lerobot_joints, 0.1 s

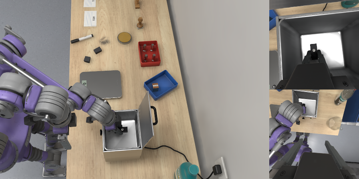R joints 14 2 40 2 82 -14, 329 -251 413, 0 0 -100, 0 -100 0, 80. L joints -35 23 96 -17 68 38, 506 -140 108, 33 0 -95, 0 -100 0, 23. Torso joints 280. Camera 483 -554 1272, 8 46 -88, 100 -9 4
{"right_j1.pos": 13.7, "right_j2.pos": 1.7, "right_j3.pos": 39.5, "right_j4.pos": 1.9, "right_j5.pos": 82.1, "right_j6.pos": -13.8, "right_grip.pos": 100, "left_j1.pos": -35.4, "left_j2.pos": 22.5, "left_j3.pos": 95.5, "left_j4.pos": -16.5, "left_j5.pos": 68.1, "left_j6.pos": 38.3, "left_grip.pos": 29, "t1.pos": 280.0}

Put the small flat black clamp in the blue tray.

{"right_j1.pos": 13.7, "right_j2.pos": 1.7, "right_j3.pos": 39.5, "right_j4.pos": 1.9, "right_j5.pos": 82.1, "right_j6.pos": -13.8, "right_grip.pos": 100, "left_j1.pos": -35.5, "left_j2.pos": 22.1, "left_j3.pos": 93.7, "left_j4.pos": -16.6, "left_j5.pos": 68.1, "left_j6.pos": 38.4, "left_grip.pos": 0, "t1.pos": 280.0}
